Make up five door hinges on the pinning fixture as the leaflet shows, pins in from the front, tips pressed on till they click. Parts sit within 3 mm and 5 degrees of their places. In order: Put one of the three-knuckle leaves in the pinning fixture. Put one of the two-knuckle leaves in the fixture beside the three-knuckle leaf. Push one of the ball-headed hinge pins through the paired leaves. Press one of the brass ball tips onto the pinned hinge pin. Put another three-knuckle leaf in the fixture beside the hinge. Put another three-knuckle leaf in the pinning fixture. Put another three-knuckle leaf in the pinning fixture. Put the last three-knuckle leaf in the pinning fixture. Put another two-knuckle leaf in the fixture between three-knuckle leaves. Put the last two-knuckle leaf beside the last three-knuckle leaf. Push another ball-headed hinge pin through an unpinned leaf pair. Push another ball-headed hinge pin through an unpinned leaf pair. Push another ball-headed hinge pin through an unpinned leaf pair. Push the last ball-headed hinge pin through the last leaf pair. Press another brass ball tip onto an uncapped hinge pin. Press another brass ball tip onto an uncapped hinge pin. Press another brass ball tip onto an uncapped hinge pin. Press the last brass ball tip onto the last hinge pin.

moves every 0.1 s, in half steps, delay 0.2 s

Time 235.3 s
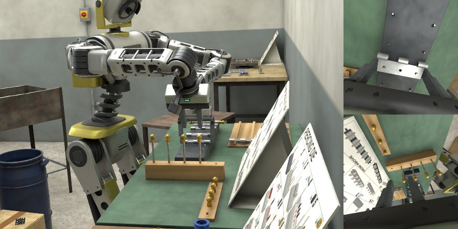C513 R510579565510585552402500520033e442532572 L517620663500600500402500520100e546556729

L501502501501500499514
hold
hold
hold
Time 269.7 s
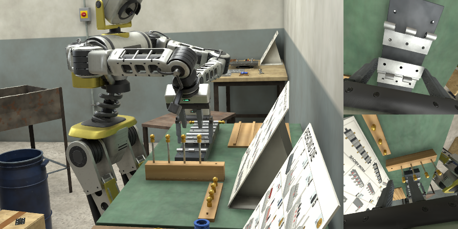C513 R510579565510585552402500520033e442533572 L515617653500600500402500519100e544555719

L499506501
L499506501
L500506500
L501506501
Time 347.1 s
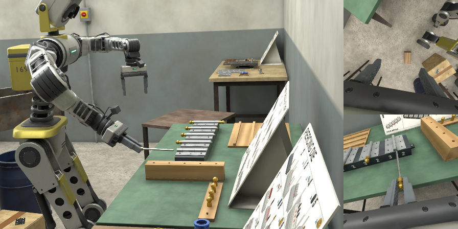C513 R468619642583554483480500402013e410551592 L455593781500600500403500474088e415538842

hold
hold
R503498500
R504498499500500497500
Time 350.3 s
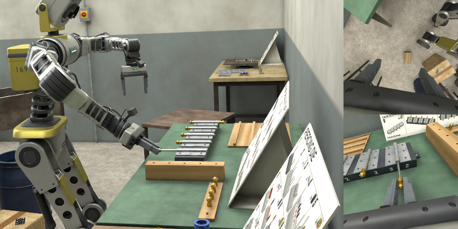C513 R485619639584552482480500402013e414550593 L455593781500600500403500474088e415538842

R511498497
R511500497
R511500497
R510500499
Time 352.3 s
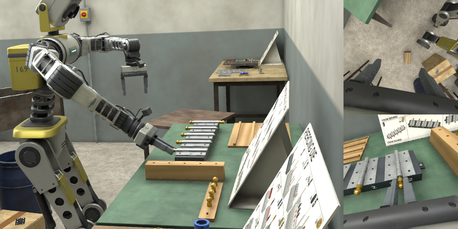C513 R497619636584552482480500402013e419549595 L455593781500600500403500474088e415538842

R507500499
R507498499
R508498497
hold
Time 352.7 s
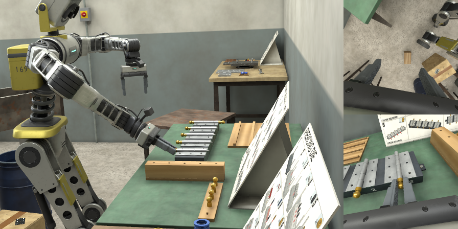C513 R498619636583552482480500402013e420549596 L455593781500600500403500474088e415538842

R500500500500500500500
hold
hold
hold
hold
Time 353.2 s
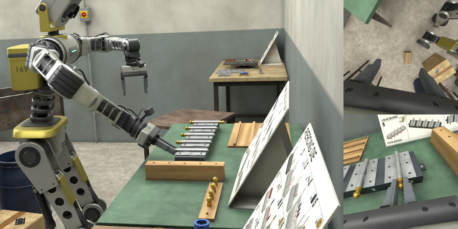C513 R498619636583552483480500402013e420549596 L455593781500600500403500474088e415538842

hold
R500500500501500499514
R497500500
hold
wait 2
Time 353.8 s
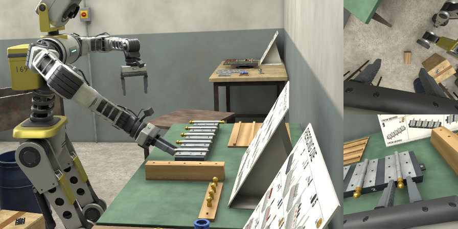C513 R497619636584552483480500402027e419549595 L455593781500600500403500474088e415538842

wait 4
R499500501
hold
hold
hold
R487482501499500501500
R475464500497500500503
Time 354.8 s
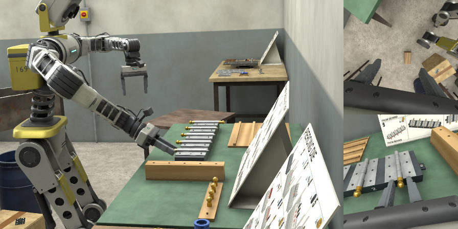C513 R497619636584552483480500402027e419549595 L455593781500600500403500474088e415538842

R469456489497498492500
R467456473497498483500
R469460461497500477500
R471466452496500473497
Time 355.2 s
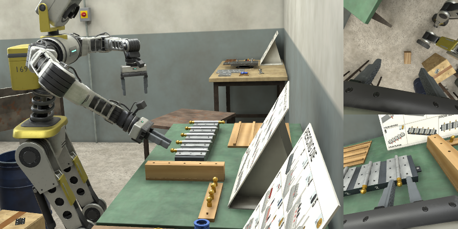C513 R490609632588545482480500402027e411546591 L455593781500600500403500474088e415538842

R476472445493500470500
R476474439494498472500
R477482432497492477500
R475490425498488482500
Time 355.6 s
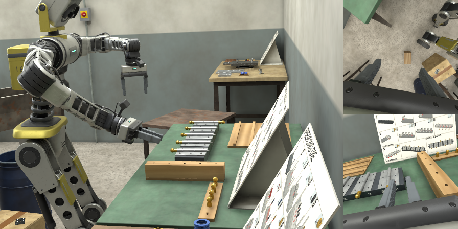C513 R485603622595527482481500402024e397544587 L455593781500600500403500474088e415538842

R474494424498488484500
R474492421499488487500
R474492421499486487500
R475494422499486487500
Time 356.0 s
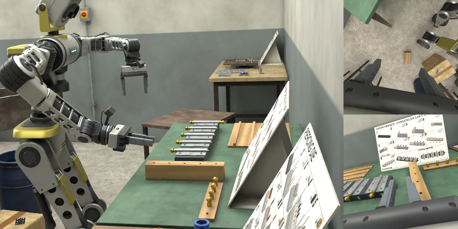C513 R479601605598515490490500401024e384539586 L455593781500600500403500474088e415538842

R477498432500488489500
R480496444500490489500
R483496455500492492500
R487496465500494494500
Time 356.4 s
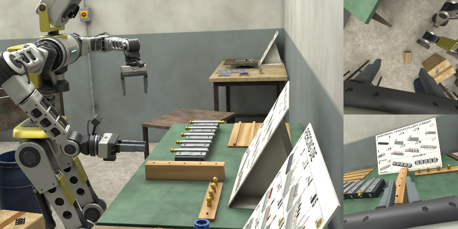C513 R474600589600506499499500400024e379537586 L455593781500600500403500474088e415538842

R494498480
hold
hold
hold
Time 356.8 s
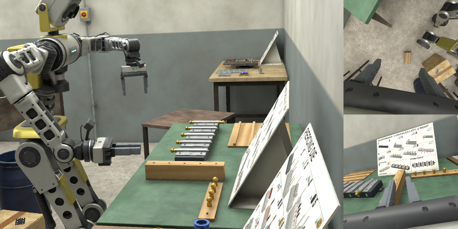C513 R472600585600504502502500400024e379536586 L455593781500600500403500474088e415538842

B503500499
B512500496
B524500493
B536500490
B547499486
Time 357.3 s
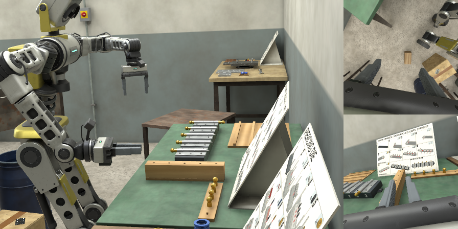C513 R474599584600503501501500400024e383536586 L458593781500600500403500475088e421538841

B555499484
B560499482
B562499482
B561499482
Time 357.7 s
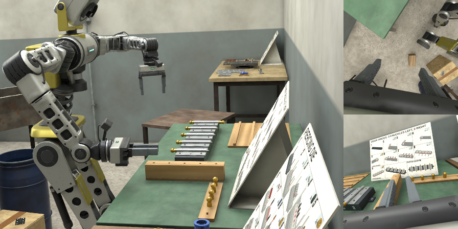C513 R490600578600504497497500400024e400536584 L483593776500600500402500479088e450538837

B558499483
B553499484
B546499486
B536500489
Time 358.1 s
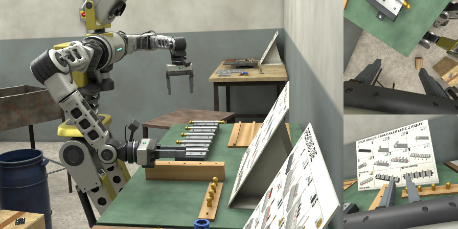C513 R511600570599504491491500400024e419536582 L516593767500600500401500485088e483538831

B524500493
B511500497
hold
hold
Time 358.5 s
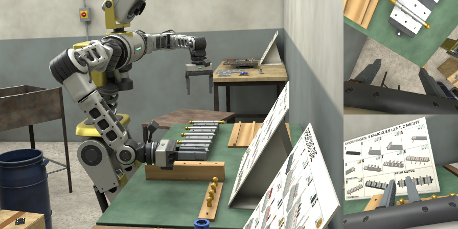C513 R519600566599504488488500401024e427536580 L529593763499600500401499488088e497538828

hold
hold
hold
hold
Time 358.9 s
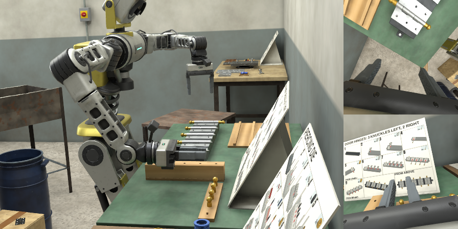C513 R519600566599504488488500401024e427536580 L528593763500600500401500488088e497538828

R501508501500496506500
R501518504500490511500
R501526504500486517500
R501532504499482521500
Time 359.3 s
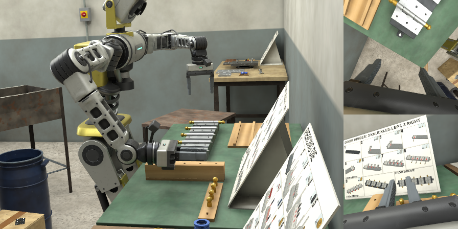C513 R519602566599508492492499400024e427536580 L528593763500600500401500488088e497538828

R501536504499480524500
R500538506499480524500
R500536506500480523500
R499536504500482523500
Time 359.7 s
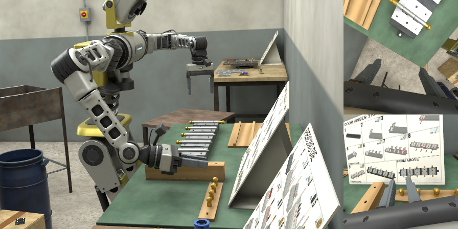C513 R519609567597525506507498400024e428537580 L528593763500600500401500488088e497538828

R499528504500486517500
R500518503499490510500
R500508500500496506500
hold
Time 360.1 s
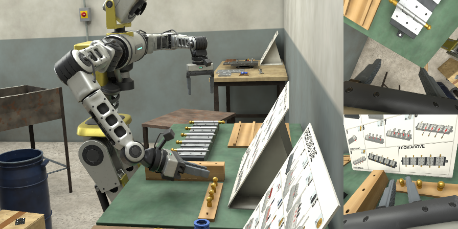C513 R519615568592537517518500402024e430538579 L528593763500600500401500488088e497538828

hold
hold
R506506503
R513510504
R518516504
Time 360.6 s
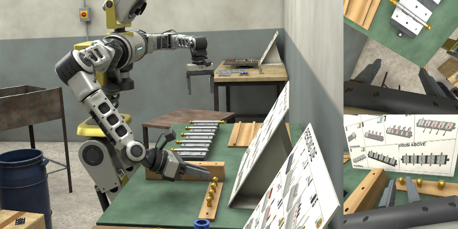C513 R519616568591537517518500402024e431538579 L528593763500600500401500488088e497538828

R523520506
R524522507499500501500
R523520506
R518514504
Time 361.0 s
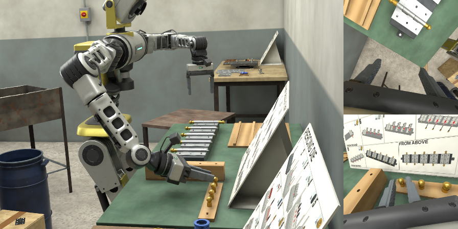C513 R524619569591538517518500402024e436541579 L528593763500600500401500488088e497538828

R513510501
hold
hold
hold
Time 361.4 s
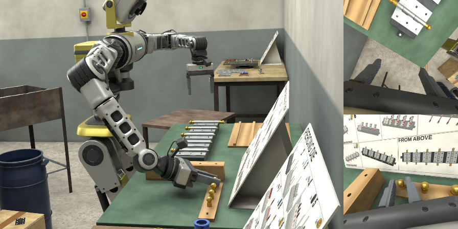C513 R527622570591538517518500402024e439543579 L528593763500600500401500488088e497538828

hold
R500500500499500499495
R501498499499500499476
hold
hold
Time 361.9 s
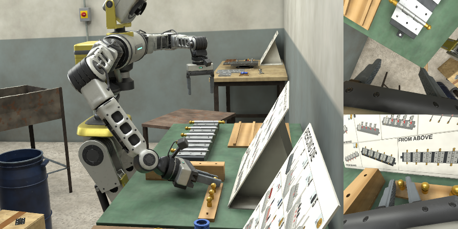C513 R527622570591538516518499402013e438543579 L528593763500600500401500488088e497538828

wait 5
R500498500
R500492500
R500488500
R500488500
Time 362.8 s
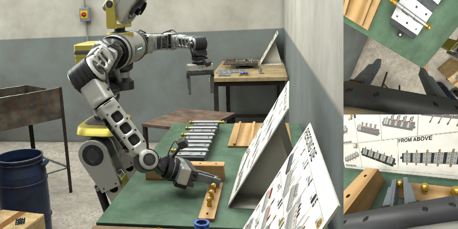C513 R527621570591538516518499402013e438543579 L528593763500600500401500488088e497538828

R500490500
R500488500
R500488500
R500488500
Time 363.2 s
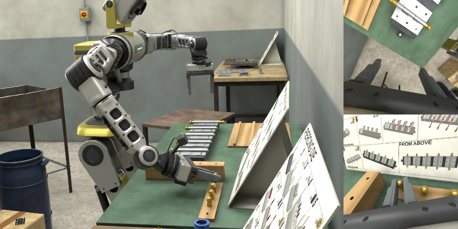C513 R527619570591538516518499402013e436541579 L528593763500600500401500488088e497538828

R500490500
R500488500
R500488500
R500488500
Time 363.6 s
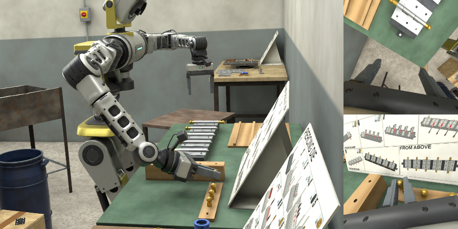C513 R527616570591538516518499402013e435540579 L528593763500600500401500488088e497538828

R500488500
R500492500
hold
hold
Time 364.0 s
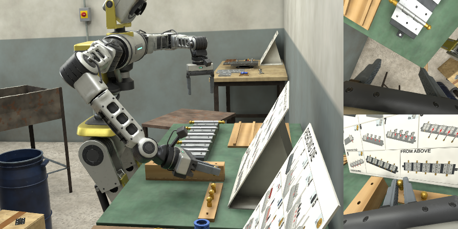C513 R527614570591538516518499402013e433539579 L528593763500600500401500488088e497538828

R500490500501506496500 L497500494500502500497
R500482500501512490500 L494502489500504500492
R500474503501518484500 L491502483500504500500
R500468506501522482500 L490502479500504500494
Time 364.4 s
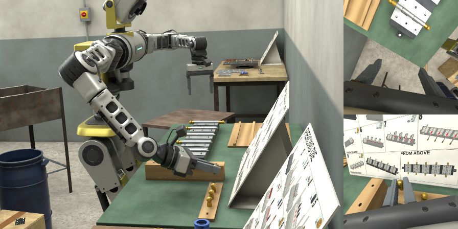C513 R527612570593534512514499401013e432538579 L528593762500600500401500489080e498538828

R500464506501526482500 L490502476500506500500
R500462508501528484500 L489504475500506500495
R504466524503530491500 L489502475500506500500
R507470541504532501500 L487502476500506500494
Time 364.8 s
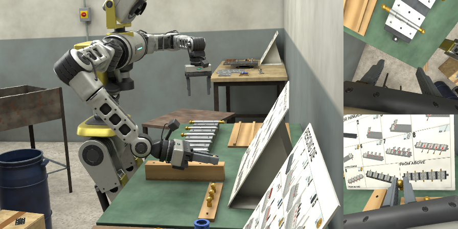C513 R527604571597522494494500400013e428537580 L525594757500600500400500493069e502539825

R510474555503532508500 L487502476500506500500
R509478559504530513500 L487502476500506500495
R509482559504528516500 L487502476500506500500
R507486561504528516500 L487502473500506500494
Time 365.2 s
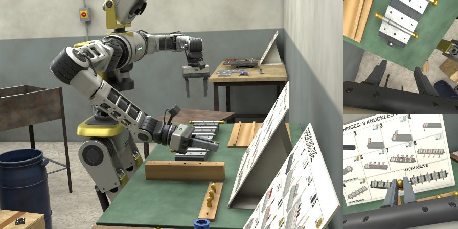C513 R529598583592526472471502404013e428536580 L522594752500600500400500498058e507540822

R507488561507528518500 L489502472500506500500
R507488558510524521500 L487502473500506500495
R507488558514518525500 L487502473499506501500
R507492558517512528500 L487502473499506501494
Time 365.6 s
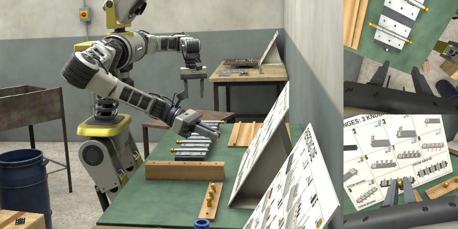C513 R531595598579543456451502413013e437540579 L519595745500600500400500503047e512542817

R509494557519508527500e564500501 L489502475500506500500
R510494558519508527500e569498504 L489502475500506500495
R509494557519508527500e571498508 L489502475499506499500
R506498557520508528500e569498512 L490502476499506499494e520498474
